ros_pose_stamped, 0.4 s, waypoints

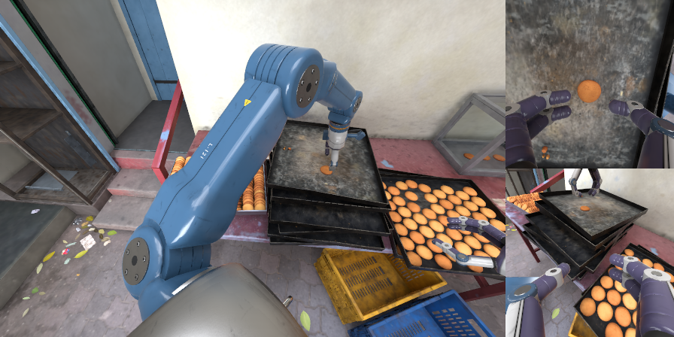R 652 -96 982, 13 86 -50, 98 -5 17, 57, tips 0 -38 146, 12 37 146, -12 37 146. L 664 266 969, 7 -8 -99, -79 -61 -1, 48, tips 0 33 130, 12 -32 130, -12 -32 130. Camera 129 62 1467, 43 53 -73, 77 -64 -1
right_pose: {position: {x: 0.6519, y: -0.0959, z: 0.9822}, orientation: {x: -0.597, y: -0.626, z: -0.409, w: 0.290}}
right_gripper: {position: 0.0573}
right_thumb: {thumb_x: 0.0000, thumb_y: -0.0378, thumb_z: 0.1455}
right_index: {index_x: 0.0115, index_y: 0.0366, index_z: 0.1464}
right_middle: {middle_x: -0.0115, middle_y: 0.0366, middle_z: 0.1464}
left_pose: {position: {x: 0.6643, y: 0.2663, z: 0.9686}, orientation: {x: 0.896, y: -0.440, z: 0.051, w: 0.021}}
left_gripper: {position: 0.0481}
left_thumb: {thumb_x: 0.0000, thumb_y: 0.0333, thumb_z: 0.1297}
left_index: {index_x: 0.0115, index_y: -0.0319, index_z: 0.1305}
left_middle: {middle_x: -0.0115, middle_y: -0.0319, middle_z: 0.1305}

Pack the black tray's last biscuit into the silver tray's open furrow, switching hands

right_pose: {position: {x: 0.6522, y: -0.0959, z: 0.9821}, orientation: {x: -0.597, y: -0.626, z: -0.409, w: 0.290}}
right_gripper: {position: 0.0580}
right_thumb: {thumb_x: 0.0000, thumb_y: -0.0373, thumb_z: 0.1456}
right_index: {index_x: 0.0115, index_y: 0.0370, index_z: 0.1464}
right_middle: {middle_x: -0.0115, middle_y: 0.0370, middle_z: 0.1464}
left_pose: {position: {x: 0.6668, y: 0.2646, z: 0.9142}, orientation: {x: 0.891, y: -0.451, z: 0.049, w: 0.023}}
left_thumb: {thumb_x: 0.0000, thumb_y: 0.0331, thumb_z: 0.1304}
left_index: {index_x: 0.0115, index_y: -0.0325, index_z: 0.1307}
left_middle: {middle_x: -0.0115, middle_y: -0.0325, middle_z: 0.1307}
